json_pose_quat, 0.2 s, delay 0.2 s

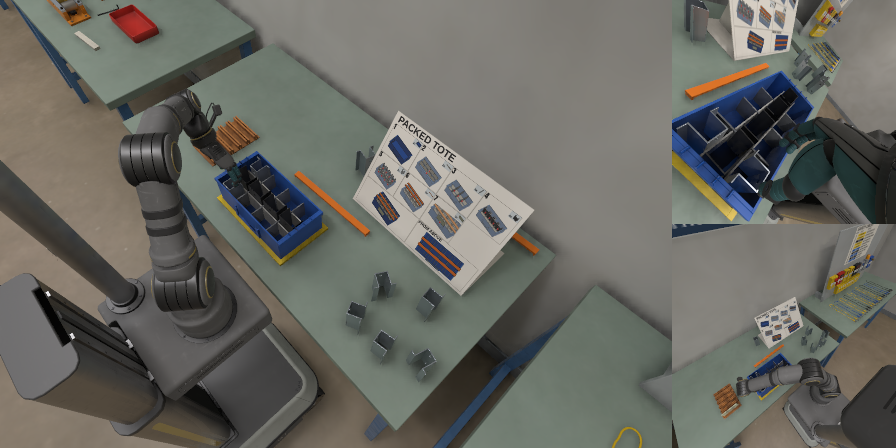R 321 266 148, 2 14 -99, 5 -99 -14, 52, tips 12 8 104, 18 72 105, 3 72 105. Base. Camera 61 -450 1031, 36 39 -85, 74 -67 0
{"arm": {"position": [0.321, 0.266, 0.148], "rotation": [0.069, -0.997, -0.024, -0.014], "gripper": 0.052, "thumb": [0.012, 0.008, 0.104], "index": [0.018, 0.072, 0.105], "middle": [0.003, 0.072, 0.105]}, "base": [0.000, 0.000, 0.000]}

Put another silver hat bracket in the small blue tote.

{"arm": {"position": [0.323, 0.202, 0.150], "rotation": [0.070, -0.986, -0.154, 0.003], "thumb": [0.012, 0.007, 0.104]}}
